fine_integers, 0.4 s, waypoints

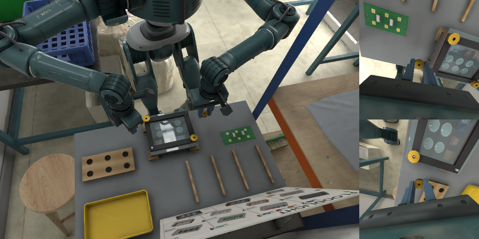R 383 -299 84, 0 1 -100, 95 30 0, 22. L 443 -49 89, 0 0 -100, -18 -98 0, 22. Base. Camera 759 -321 738, -44 24 -86, 44 90 3
38342,-29886,8390,-18587,-25262,-101,2211,44255,-4946,8926,31273,-2856,-5,2207,0,0,0

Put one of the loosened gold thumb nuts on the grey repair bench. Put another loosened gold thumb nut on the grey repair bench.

37940,-30149,2748,-26398,-16929,-1,0,44459,-4787,4555,26930,-16075,26,0,-17,-12,-3
